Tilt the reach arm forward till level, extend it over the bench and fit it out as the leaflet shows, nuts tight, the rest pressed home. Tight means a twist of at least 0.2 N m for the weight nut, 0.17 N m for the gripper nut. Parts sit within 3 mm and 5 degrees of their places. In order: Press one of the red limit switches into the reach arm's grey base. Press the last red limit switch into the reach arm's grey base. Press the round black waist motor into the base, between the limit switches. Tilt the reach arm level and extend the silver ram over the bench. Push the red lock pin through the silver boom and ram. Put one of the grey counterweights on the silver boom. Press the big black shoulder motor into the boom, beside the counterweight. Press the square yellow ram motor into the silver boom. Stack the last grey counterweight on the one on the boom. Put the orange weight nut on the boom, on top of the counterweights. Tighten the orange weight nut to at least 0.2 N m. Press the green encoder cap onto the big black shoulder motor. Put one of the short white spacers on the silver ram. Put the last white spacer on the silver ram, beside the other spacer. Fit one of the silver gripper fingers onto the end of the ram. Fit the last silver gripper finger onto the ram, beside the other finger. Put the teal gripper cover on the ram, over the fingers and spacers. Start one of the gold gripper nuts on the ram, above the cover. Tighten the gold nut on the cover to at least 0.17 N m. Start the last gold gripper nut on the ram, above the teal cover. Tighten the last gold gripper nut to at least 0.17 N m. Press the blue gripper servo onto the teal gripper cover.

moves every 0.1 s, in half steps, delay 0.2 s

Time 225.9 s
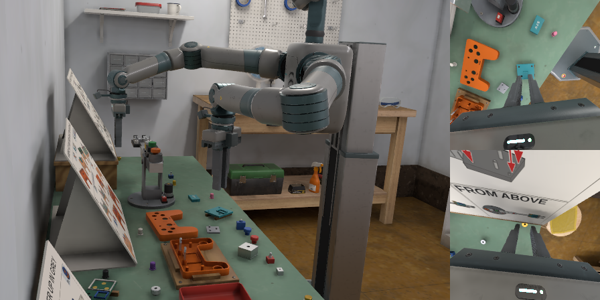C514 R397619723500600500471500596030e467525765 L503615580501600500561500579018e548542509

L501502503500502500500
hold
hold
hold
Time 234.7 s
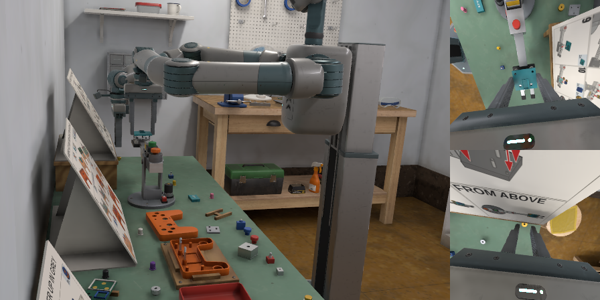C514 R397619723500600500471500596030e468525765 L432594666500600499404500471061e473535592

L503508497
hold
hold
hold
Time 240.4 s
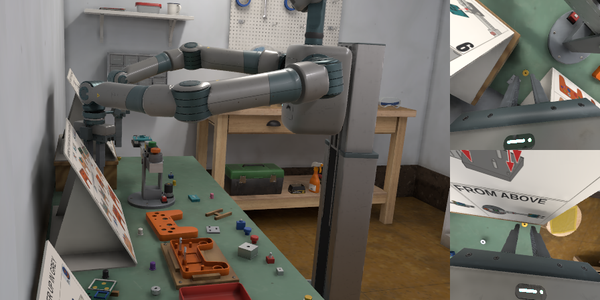C514 R397619723500600500471500596030e468525765 L406619604500600500588500453030e482548566

L505560498
L504556499
L504542501
L502522501
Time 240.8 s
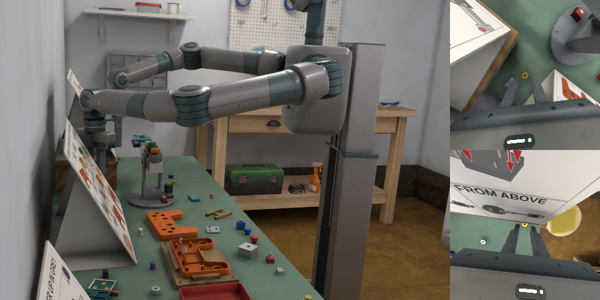C514 R398619723500600500471500596030e468525765 L406626604500600500588500453030e483552567

L502510501
hold
hold
hold
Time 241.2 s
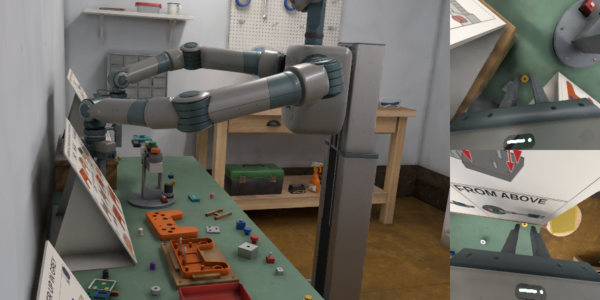C514 R397619723500600500471500596030e468525765 L406632604500600500588500453030e483555567

hold
hold
L504496501
hold
hold
L502498501
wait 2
L502498501500500500470
hold
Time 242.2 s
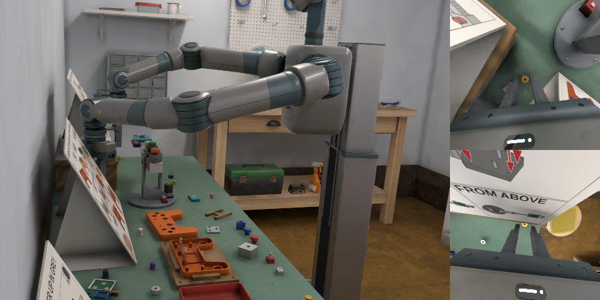C514 R397619723500600500471500596030e468525765 L406632604500600500588500453030e483555568

hold
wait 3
L504466499e496478499
L504430499499498502500
L503386499499494502500
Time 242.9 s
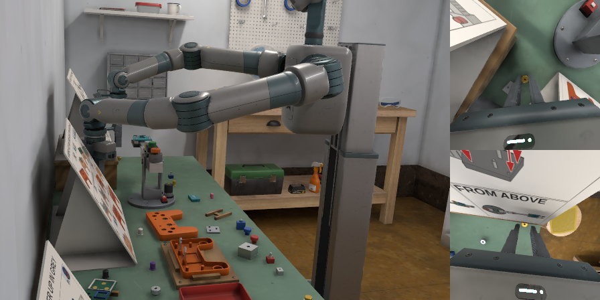C514 R397619723500600500471500596030e468525765 L406632605500600500588500453019e483555567

L502362501500490500500
L504346501501488498500
L508342507501488498500e487422506
L519350530501488498500e487426513
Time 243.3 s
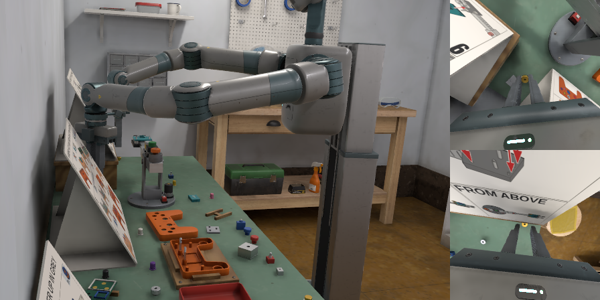C514 R398619723500600500471500596030e468525765 L406617604499600500589501455019e483547565

L534366556500490500500e489432515
L552402590500490500500
L564438615500490500500
L574472631501488498500
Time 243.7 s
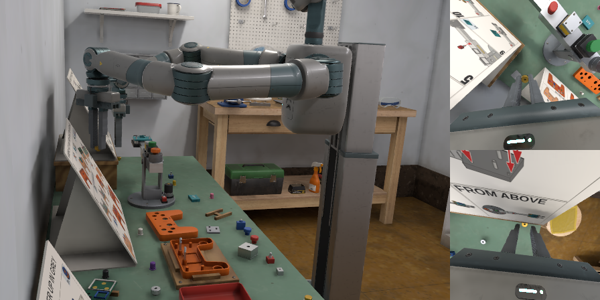C514 R397619723500600500471500596030e468525765 L408592608500600500592500462019e482535564

L578490638501488498500
L581498642501488498500e478508558
L579498639501488498500e475502568
L576500631501490498500
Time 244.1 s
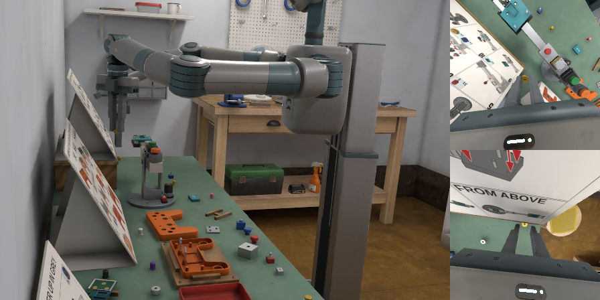C514 R397619723500600500471500596030e468525765 L419584629499600500595501468019e479533570

L571504621501490498500
L560510603503492499500
L548518582503494499500
L531526551502496501500
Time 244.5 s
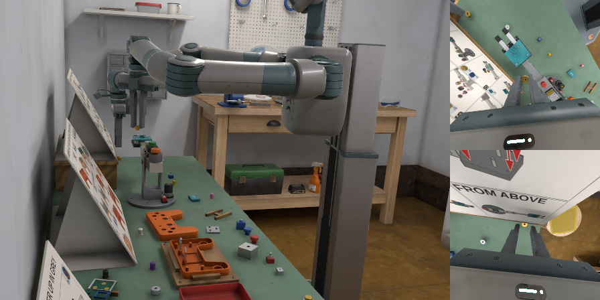C514 R397619723500600500471500596030e468526765 L432585652500600499597500474019e475533581

L517528525
L508520509
hold
hold
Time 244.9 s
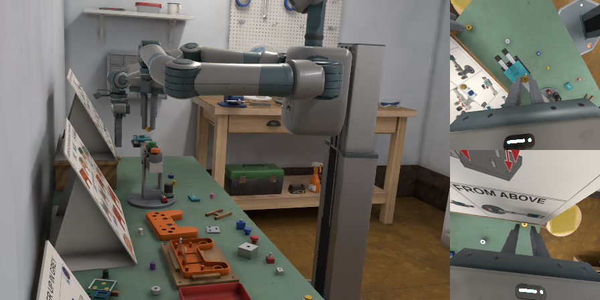C514 R397619723500600500471500596030e468526765 L438589663500600500597500477019e474536587

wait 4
L501498496
hold
hold
L503498497
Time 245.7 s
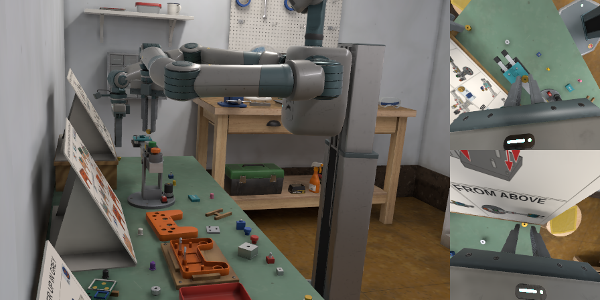C514 R397619723500600500471500596030e468526765 L438590663500600500597500477019e474537587

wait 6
L504502499
L507504498
L507506498
L503506497
L503506499
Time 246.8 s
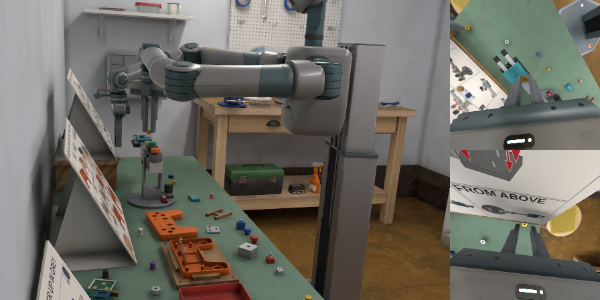C514 R397619723500600500471500596030e468526765 L438591663500600500597500477019e474537587

L503508499
L503512499
L503516499
L503514499
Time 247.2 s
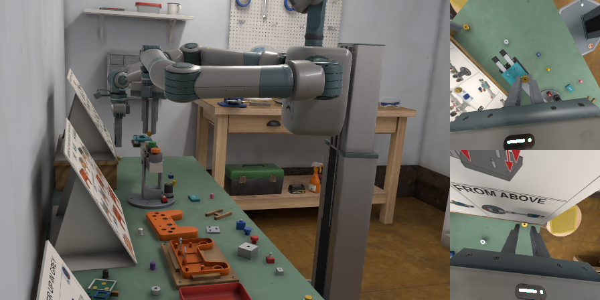C514 R397619723500600500471500596030e468526765 L438592663500600500597500477019e474538586

hold
hold
hold
L503502499500546500500
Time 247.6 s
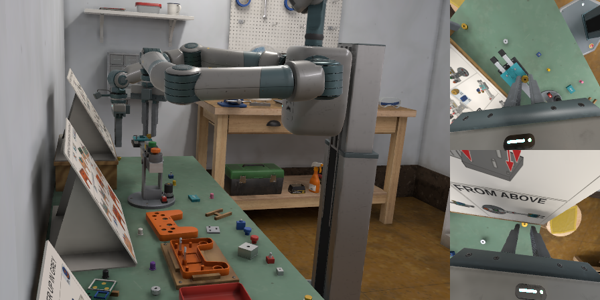C514 R398619723500600500471500596030e468526765 L439594663500600500597500477019e474539586

L503502499500594500500
L503502499500630500500
L503502499500642500500e501496498
L503502499500644500500
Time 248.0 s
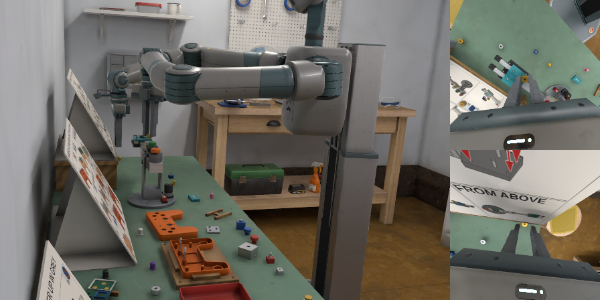C514 R398619723500600500471500596030e468526765 L439594663500600500586500449019e474539586

L503502499500646500500
L503502499500646500500
L503502499500646500500e500496500
L503502499500646500500
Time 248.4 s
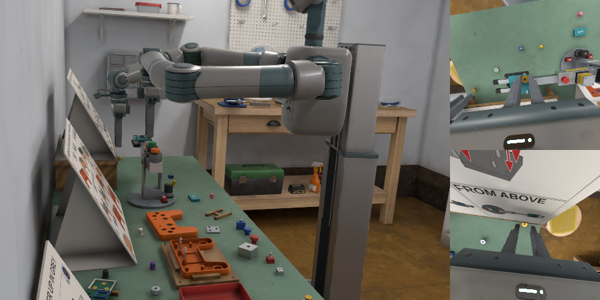C514 R398619723500600500471500596030e468526765 L438594663500600500520500402019e474538586

L503502499500648500500
L503502497500648500500
L503502497500646500500e500496500
L503500497500646500500
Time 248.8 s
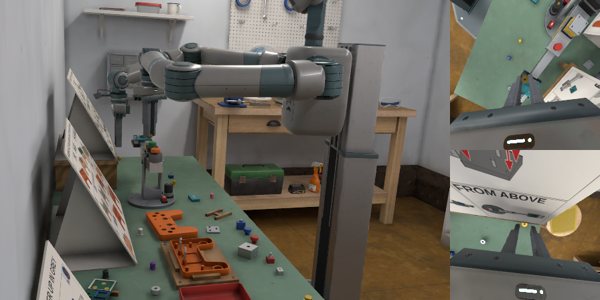C514 R398619723500600500471500596030e468526765 L438594663500600500439500421019e474537586

L501500496500646500500
L501500496500646500500
L501500496500646500500e500494500
L501500496502646501500
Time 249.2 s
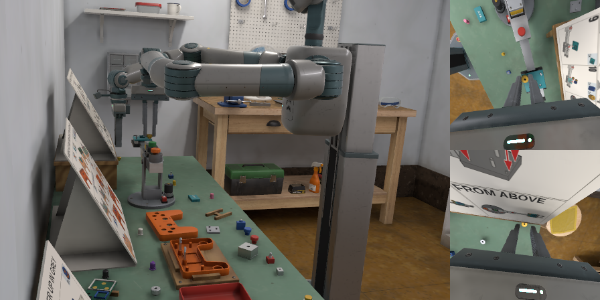C514 R398619723500600500471500596030e468526765 L439594663500600500400500493019e474536586

L501500496502646501500
L501500496500646500500
L501500496499646502500
L501500498501646503500e500498500
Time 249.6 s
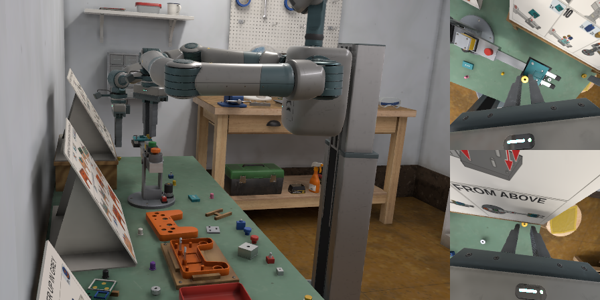C514 R398619723500600500471500596030e468526765 L439594663501600501429500570019e474535586

L501500498501646503500
L501500498502646501500
L501500498502644501500
L501500498502644501500e500498500
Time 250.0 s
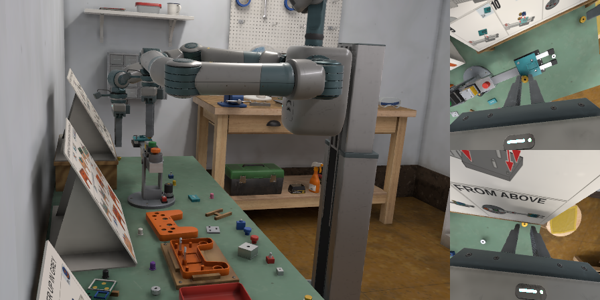C514 R398619723500600500471500596030e468526765 L439594663500600500506500600019e474535586

L501500498502638501500
L501500498501598503500
L501500498500554500500
hold
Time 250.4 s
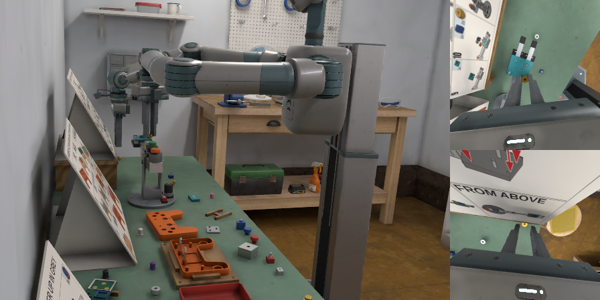C514 R398619723500600500471500596030e468526765 L439594663501600500577499564019e474534586

hold
hold
hold
L501500498499450502510
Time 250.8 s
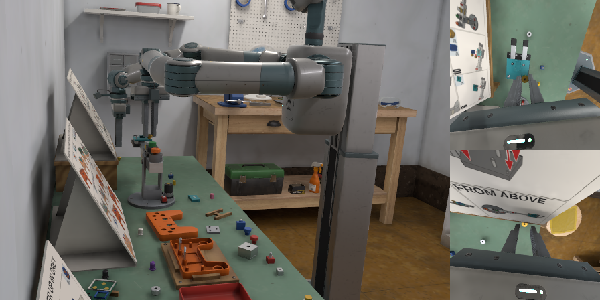C514 R398619723500600500471500596030e468526765 L439594663501600500586499551019e474534586

L501498498499404502508
L500498500499368502500e499500504
L502496501500356500500
L504496499500354500500
L504496499500354500500
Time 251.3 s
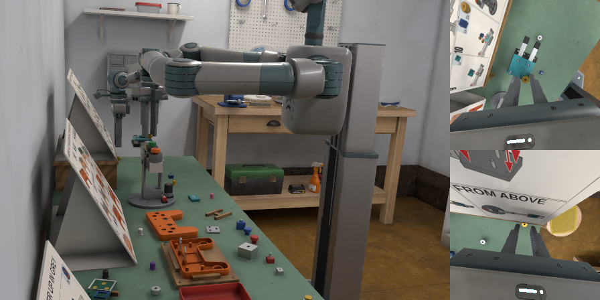C514 R397619723500600500471500596030e468526765 L438595663500600500557500582027e474535586

L503498499499354502500
L503500499499354502500e501504504
L503500499500354500500
L503498499500354500500
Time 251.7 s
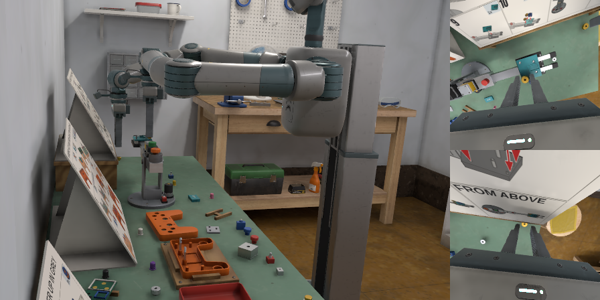C514 R397619723500600500471500596030e468526766 L438594663500600500476500597027e474535586

L503500499500354500500e499506502
L503498499500354500500
L503498499500352500500
L503496499500352500500
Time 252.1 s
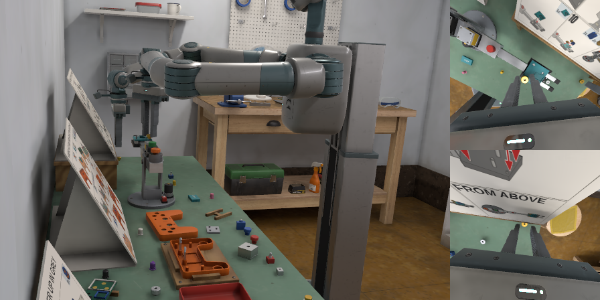C514 R398619723500600500471500596030e468525765 L438594663500600500411500546027e474536586

L503498499500354500500
L503498499500354500500e501504504
L503498499500354500500
L503498499500354500500
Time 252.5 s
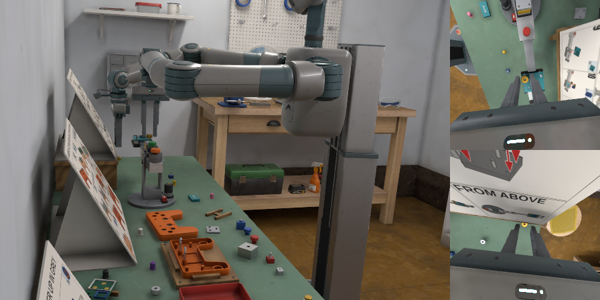C514 R398619723500600500471500596030e468526766 L439594663500600500407500462027e474537586

L503500499500354500500
L501498498500354500500e499506502
L503498499500354500500
L503498499500354500500
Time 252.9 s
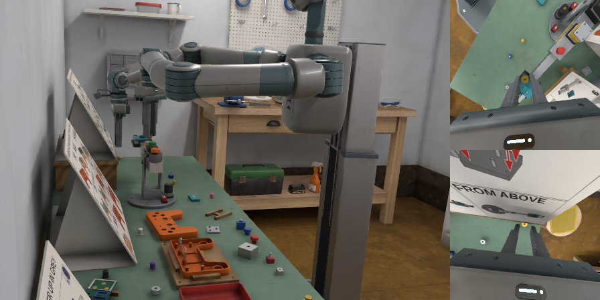C514 R398619723500600500471500596030e468525765 L438594663500600500467500406027e474538586

L503496499500352500500
L503498499500352500500
L503498499499354502500e501510503
L503498499499354502500
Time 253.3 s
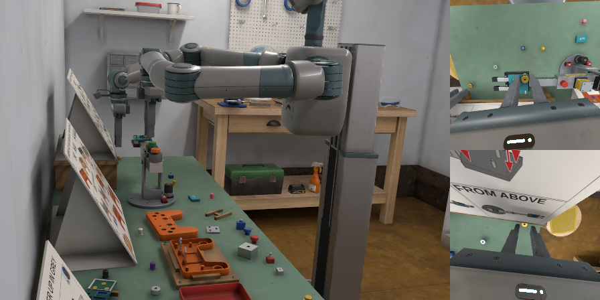C514 R397619723500600500471500596030e468526766 L438594663500600500550500413027e474539587

L503498499500356500500e499504504
L503500499502388501500
L503498499502434501500
hold
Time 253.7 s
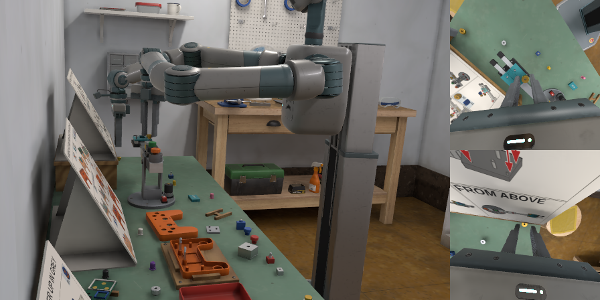C514 R397619723500600500471500596030e468526765 L438594663500600499598500480027e474540587

L503498497500492500500
L503498497
hold
L503498499500514500473e500490500
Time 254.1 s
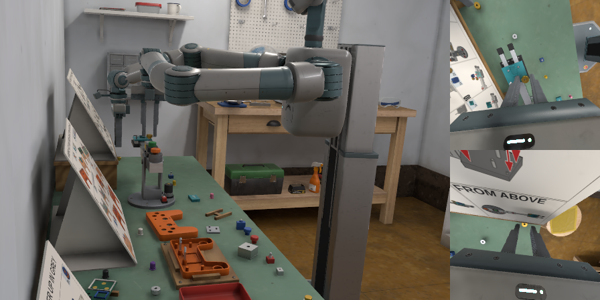C514 R397619723500600500471500596030e468526766 L438594663500600500600500509027e474540586

L503498499500556500500e499472497
L503498499500602500500
L503498499500632500500e500482500
L501498498500642500500
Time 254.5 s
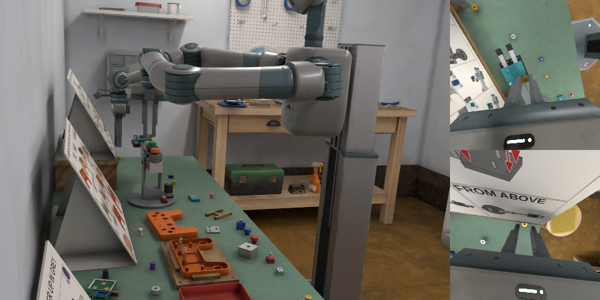C514 R397619723500600500471500596030e468526766 L439594663500600500600500500019e474538586

L503498499500644500500
L503498499500646500500
L503498499500646500500e500496500
L503498499500648500500
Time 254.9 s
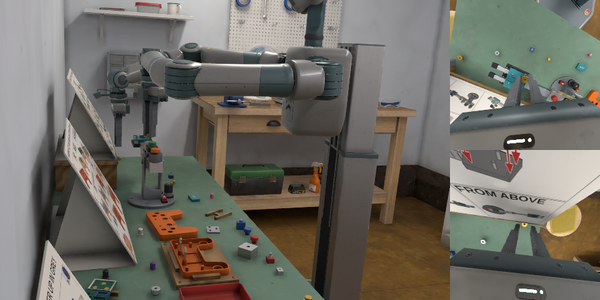C514 R397619723500600500471500596030e468526765 L439594663500600500571500429019e474536586

L503498499500646500500
L503498499500646500500
L503498499500646500500
L503498499500646500500e499494504
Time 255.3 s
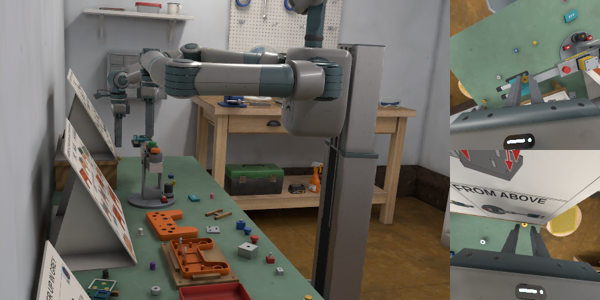C514 R397619723500600500471500596030e468526766 L439594663500600500493500400019e474535586

L503498499500648500500
L503498499500648500500
L501498498500646500500
L501498498500646500500
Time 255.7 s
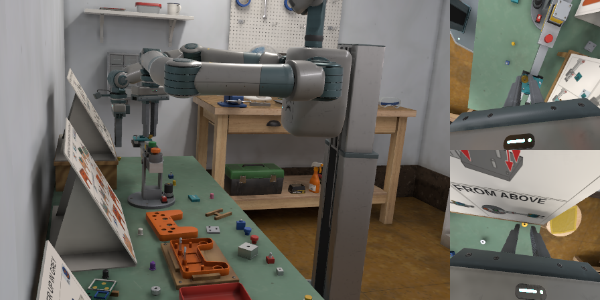C514 R397619723500600500471500596030e468526766 L439595663500600500420500440019e474535586

L501498498500646500500e499496504
L501498498500646500500
L501498498500646500500
L501498498500646500500
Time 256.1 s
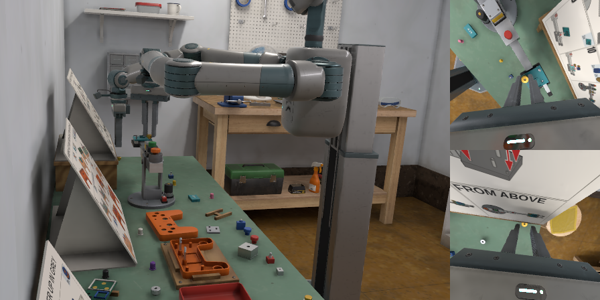C514 R398619723500600500471500596030e468526766 L439595663500600500402500521019e474535586

L501498498500646500500
L501498498500646500500e499496504
L501498498500648500500
L501498498500648500500
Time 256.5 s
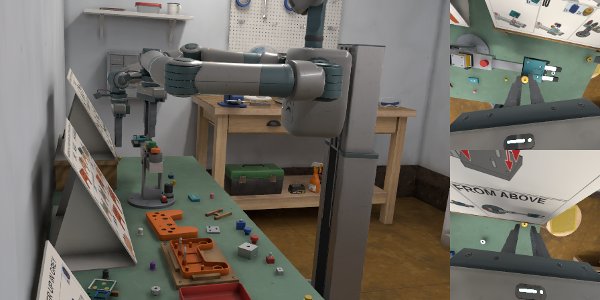C514 R398619723500600500471500596030e468526766 L439595663500600500451500587019e474534586

L501498498500646500500
L501498498502646501500e498498499
L501498498502642501500
L501498498502604501500
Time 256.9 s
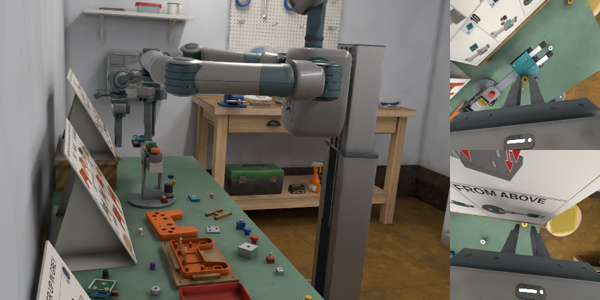C514 R398619723500600500471500596030e468526766 L439595663500600500534500594019e474534586

L501498498500558500500
hold
hold
hold
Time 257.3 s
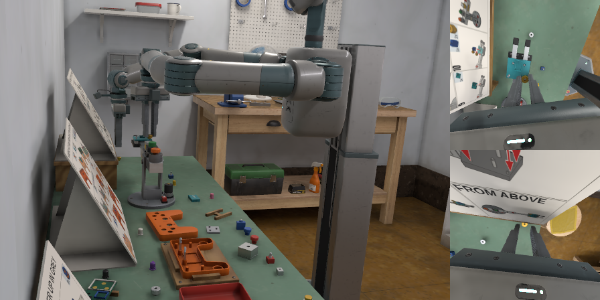C514 R398619723500600500471500596030e468526766 L439595663500600500584500554019e474533586

hold
L501498498499452502510
L501498498499404502508
L503498499499368502500
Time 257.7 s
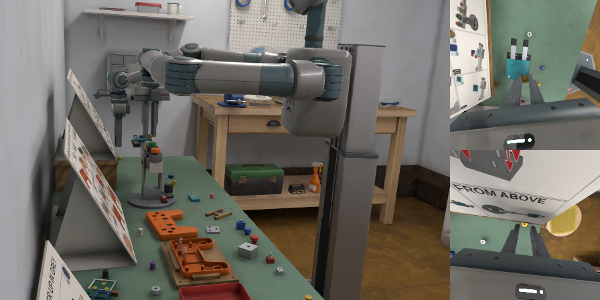C514 R398619723500600500471500596030e468526766 L439595663500600500585500553019e474533586

L504498499502356501500e497500501
L504498499502354501500
L503498499502354501500
L503498499500354500500
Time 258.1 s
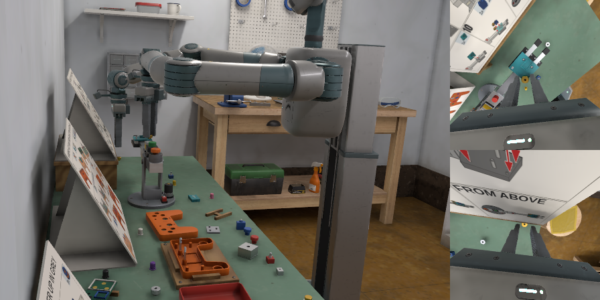C514 R397619723500600500471500596030e468526766 L439595663500600500528500596028e474534586

L501498498500354500500
L501498498500354500500e497500508
L503498499500354500500
L503498499500354500500
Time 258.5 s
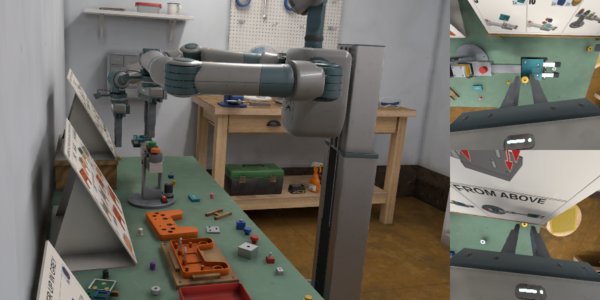C514 R397619723500600500471500596030e468526766 L438595663500600500447500584027e474534586

L503498499500352500500
L503498499500352500500
L503498499500354500500e498500506
L503498499500354500500
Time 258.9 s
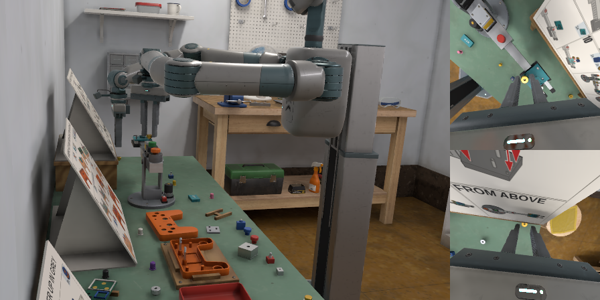C514 R397619723500600500471500596030e468526766 L438595663500600500401500515027e474534586

L503498499500354500500
L503498499500354500500
L503498499500354500500
L503498499500354500500e499502504
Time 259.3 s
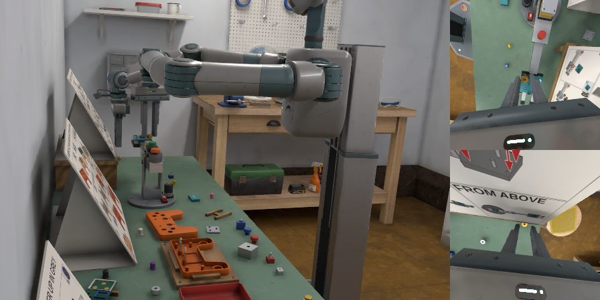C514 R397619723500600500471500596030e468527766 L438595663500600500424500435027e474535586

L503498499500354500500
L503498499500354500500
L503496499502354501500
L503498499502352501500
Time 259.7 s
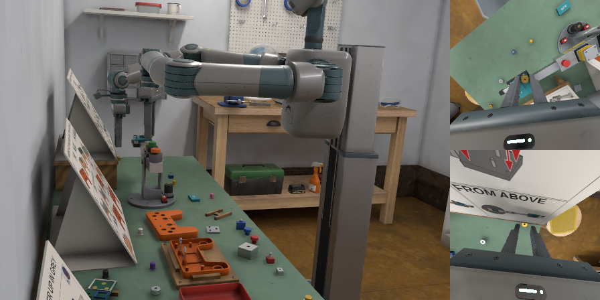C514 R398619723500600500471500596030e468527766 L438595663500600500498500400027e474535586

L503498497500352500500e502504501
L503500497500354500500
L503498499500354500500
L503500499500356500500
